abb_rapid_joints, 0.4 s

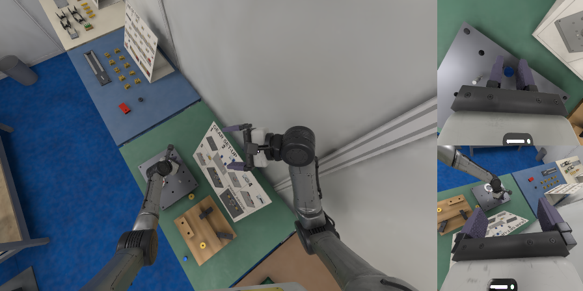R joints 11 11 -14 133 61 -88 115, 391 -53 515, 22 85 -47, 85 6 52, 94. L joints 11 2 0 53 36 -38 123, 506 197 52, 49 -33 -81, -56 -83 0, 27. Torso joints 717. Base. Camera 216 -4 990, 36 -3 -93, -8 -100 0
T_ROB_R: MoveAbsJ [11.0,11.2,-13.7,133.0,61.3,-88.4,115.3], vmax, fine, tool0;
T_ROB_R: g_MoveTo 94.0;
T_ROB_L: MoveAbsJ [11.1,1.8,0.3,52.8,35.6,-38.4,122.5], vmax, fine, tool0;
T_ROB_L: g_MoveTo 26.8;
Set_torso [716.6];
Set_base [0.0,0.0,0.0];

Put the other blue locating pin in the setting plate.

T_ROB_R: MoveAbsJ [11.0,11.2,-13.7,133.0,61.3,-88.3,115.3], vmax, fine, tool0;
T_ROB_L: MoveAbsJ [-1.5,4.1,-1.3,77.2,33.1,-49.8,127.4], vmax, fine, tool0;
T_ROB_L: g_MoveTo 39.8;
Set_base [-0.2,-0.1,0.0];
